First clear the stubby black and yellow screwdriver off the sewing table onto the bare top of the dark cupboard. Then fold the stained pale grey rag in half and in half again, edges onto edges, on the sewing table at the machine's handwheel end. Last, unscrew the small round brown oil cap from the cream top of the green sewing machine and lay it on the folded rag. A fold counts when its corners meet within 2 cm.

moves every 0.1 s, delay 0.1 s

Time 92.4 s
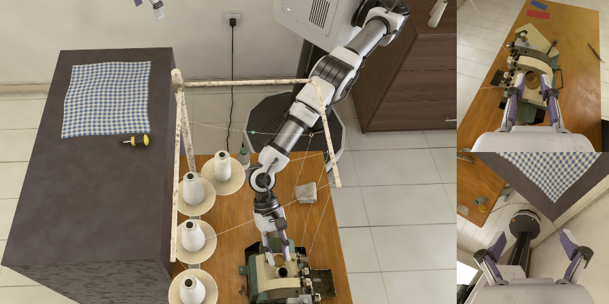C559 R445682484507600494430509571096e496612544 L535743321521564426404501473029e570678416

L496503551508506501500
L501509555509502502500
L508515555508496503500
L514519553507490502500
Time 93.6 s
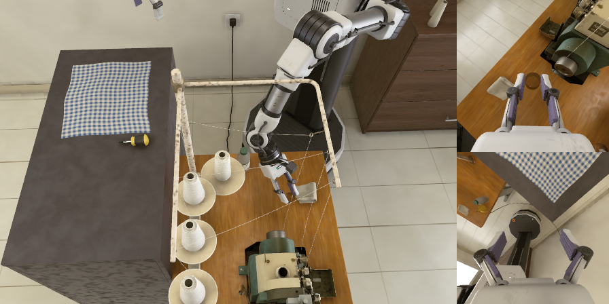C559 R445682485507600494430509571096e496613544 L551762373546572448423504436029e560658434

L524523525497480496500
L522522523498481496500
L521522521498481496500
L519521519497481496500
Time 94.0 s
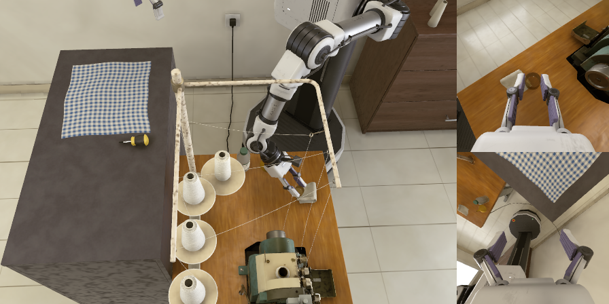C559 R445682485507600494430509571096e496613544 L560772383563567460443505418029e557667433

L517520516497481496500
L514519514497481497500
L512519512497481499500
L509518509497482500500
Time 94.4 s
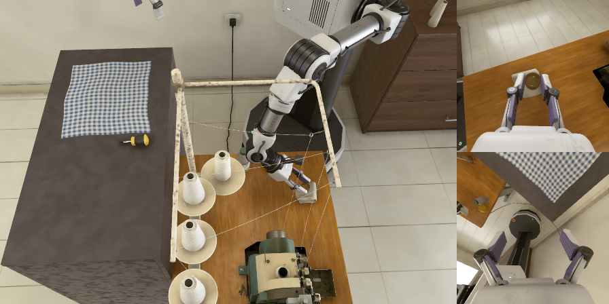C559 R445682485507600494430509571096e496613544 L567780389575562477468503405029e556678430

L506517506498486500500
L504516504499491500500
L503516502
L501514501500499501500
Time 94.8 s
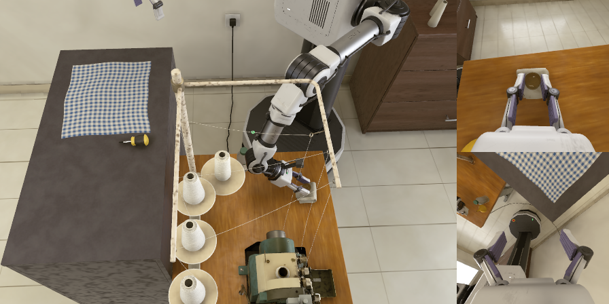C559 R445682485507600494430509571096e496613544 L569788391578561489486501401029e558687427

L500508501
L501503501
L501500500499500500500
L501499500
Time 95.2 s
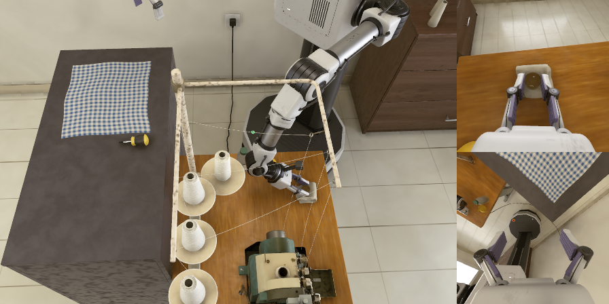C559 R445682485507600494430509571096e496613544 L569791391578562489486500401029e558691426

hold
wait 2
L500499500
L499499499
L500500499
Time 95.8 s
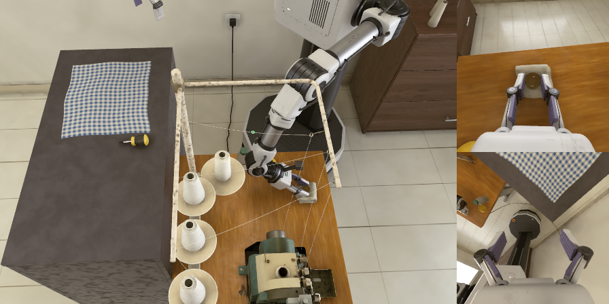C559 R445682485507600494430509571096e496613544 L569791391578561489486500401029e558691426

hold
hold
hold
L501499501500500500510
hold
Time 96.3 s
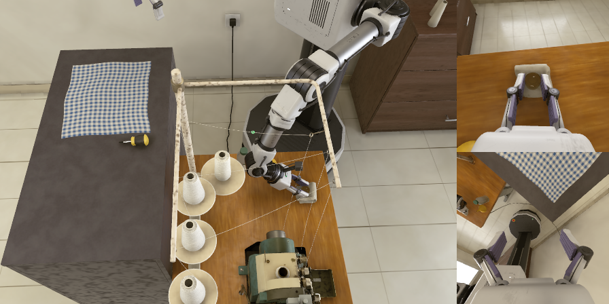C559 R445682485507600494430509571096e496613544 L568791391578561489486500401029e558692426

hold
hold
L502494500
L503485500
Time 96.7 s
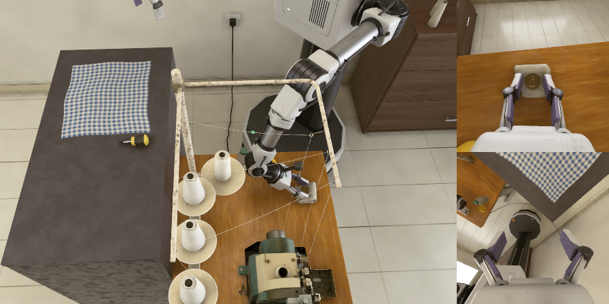C559 R445682485507600494430509571096e496613544 L568791391578561489486500401040e558692426

L506474500500500500511
L509466500
L511461499500499500518
L512458499
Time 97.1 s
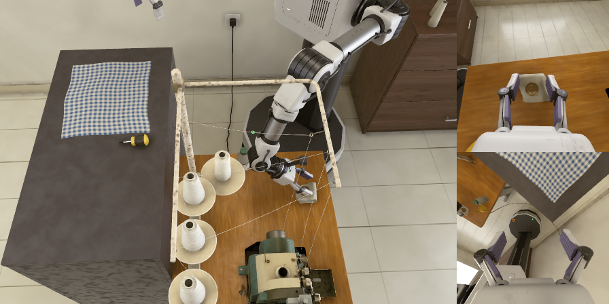C559 R445682485507600494430509571096e496613544 L571780390578561489486500401054e559682426

L513460499500500500509
L511465499
L508476499
L504488500
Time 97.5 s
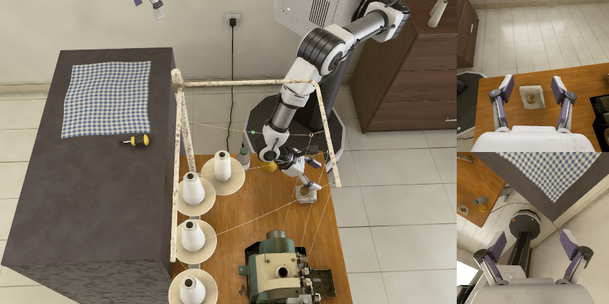C559 R445682485507600494430509571096e496613544 L575765390578562489486499401070e563666427

hold
hold
hold
hold
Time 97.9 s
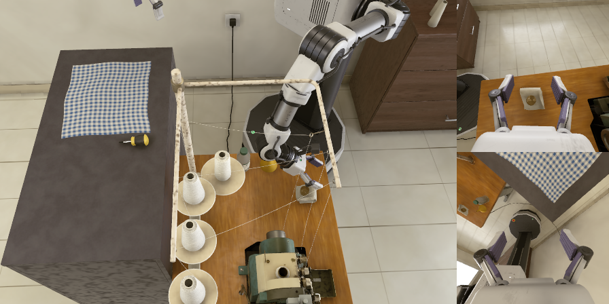C559 R445682485507600494430509571096e496613544 L576764390578562489486500401070e564664427

hold
hold
hold
hold
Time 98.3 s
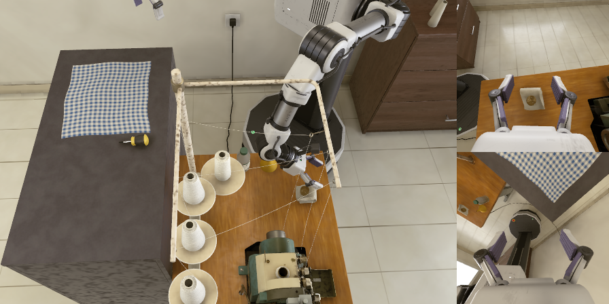C559 R445682485507600494430509571096e496613544 L576764390578562489486500401070e564664427

hold
hold
hold
hold
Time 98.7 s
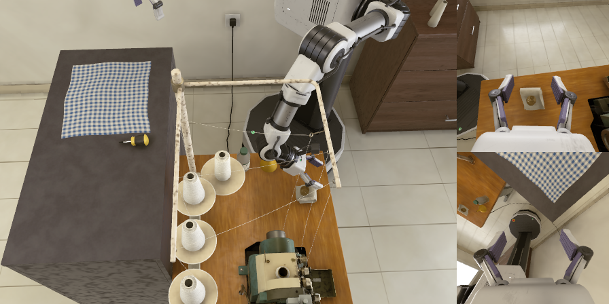C559 R445682485507600494430509571096e496613544 L576764390578561489486500401070e564664427

done
